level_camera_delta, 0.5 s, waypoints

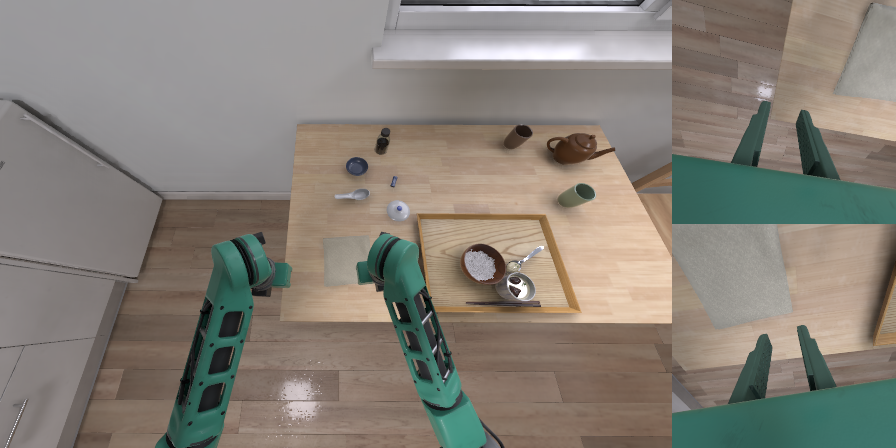R 107 648 88, 1 100 0, 99 -1 11, 34. L -156 608 74, 0 100 0, 100 0 -4, 34. Base. Head 0 69. Camera 742, 0 93 36, 100 0 0

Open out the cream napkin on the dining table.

R383548507500496501486 L440538457500502500486 B500500500
